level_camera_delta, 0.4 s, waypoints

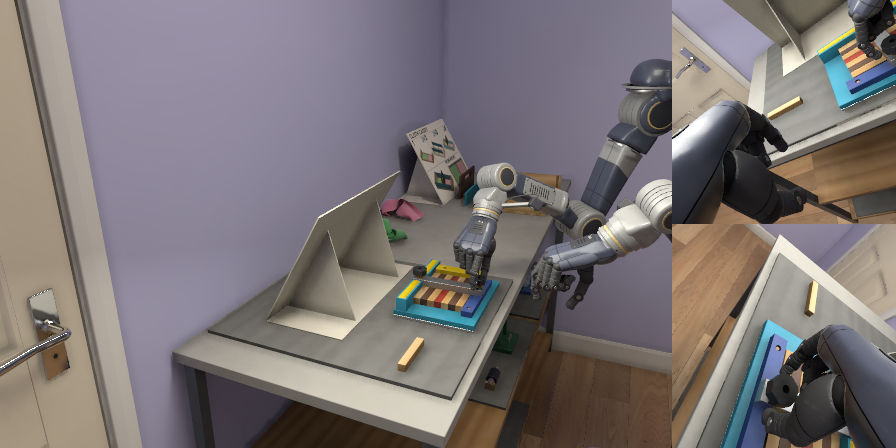R 302 517 1104, 0 100 1, -59 1 -81, 23, tips 16 21 124, 15 74 125, 6 44 65, -10 41 57, -22 41 51. L 377 450 873, -16 99 5, 94 17 -28, 26, tips 15 -19 124, 15 -75 125, 7 -44 74, -10 -40 66, -22 -39 59. Base. Camera 596, -1 32 95, 100 4 0

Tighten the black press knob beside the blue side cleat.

R499499499499392500501t500500500i501499500m500499509r500500506l500499505 L500500500500500500499t500500500i500500500m500500500r500500500l500500499 B500500500
